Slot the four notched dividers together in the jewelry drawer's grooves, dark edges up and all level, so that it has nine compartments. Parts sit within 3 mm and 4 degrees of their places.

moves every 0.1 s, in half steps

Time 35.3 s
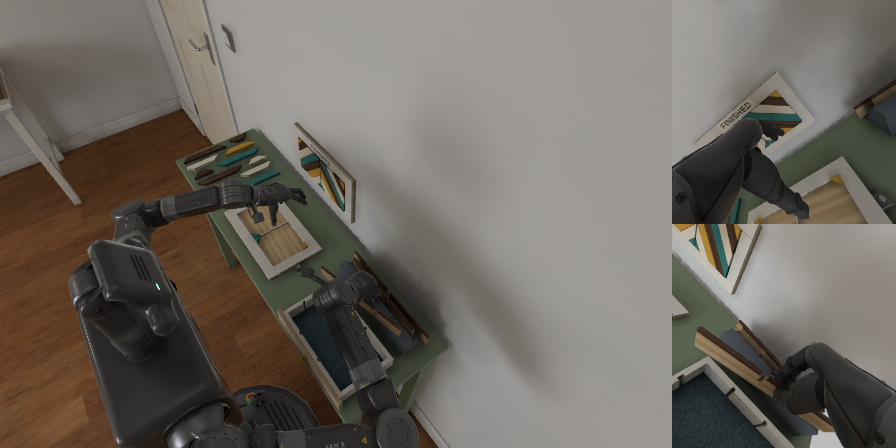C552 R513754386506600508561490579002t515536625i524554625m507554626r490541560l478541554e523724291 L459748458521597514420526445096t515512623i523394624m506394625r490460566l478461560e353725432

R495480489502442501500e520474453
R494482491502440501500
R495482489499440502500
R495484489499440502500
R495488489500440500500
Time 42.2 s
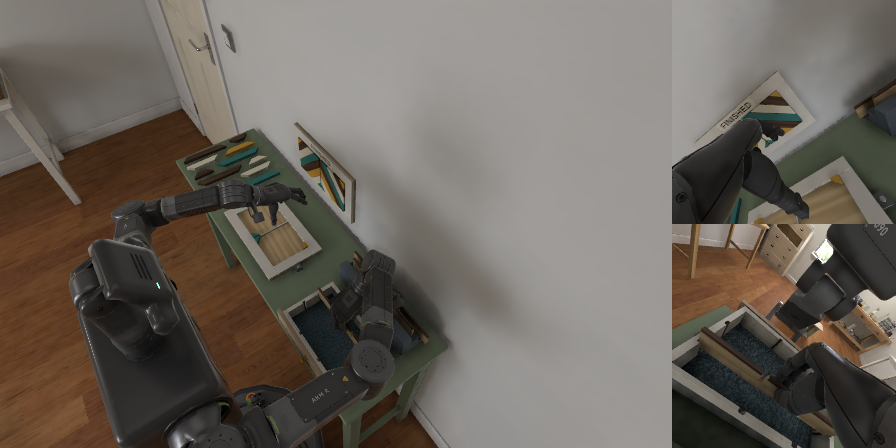C552 R503776375493600498421493439002t514537624i524555626m506554626r490542560l478541554e514714321 L459748458521597514421526445096t515512623i523394624m506394625r490460566l478461560e353725432

hold
hold
R501498496
hold
hold
hold
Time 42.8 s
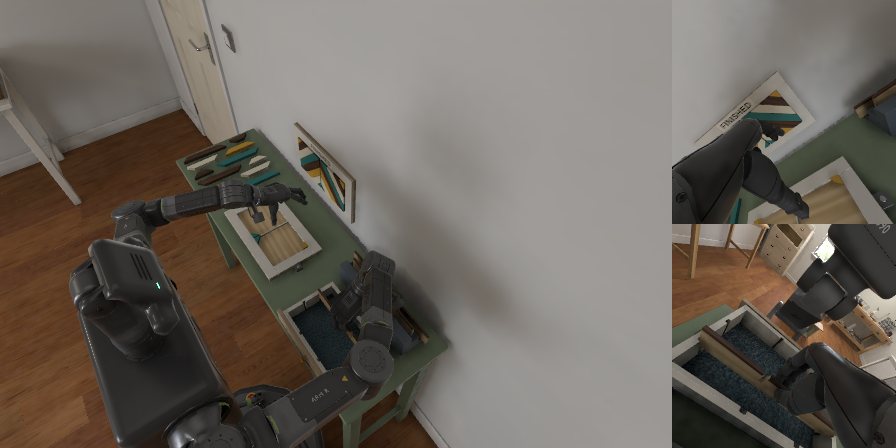C552 R503777375493600498421493439002t514537624i524555626m506554626r490542560l478541554e513715321 L459748458521597514421526445096t515512623i523394624m506394625r490460566l478461560e353725432

R496498502
R493498507
R493500507
R496502502
R498504499
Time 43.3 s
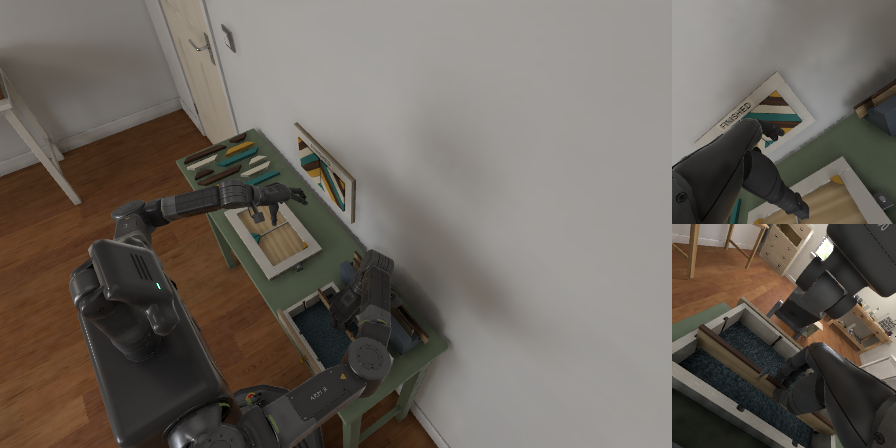C552 R503778376493600498421493439002t516537624i524555626m506554626r490542560l478541554e512715322 L459748458521597514420526445096t515512623i523394624m506394625r490460566l478461560e353725432

R500506497
R502504494
R505502489
R505504489
R503508492
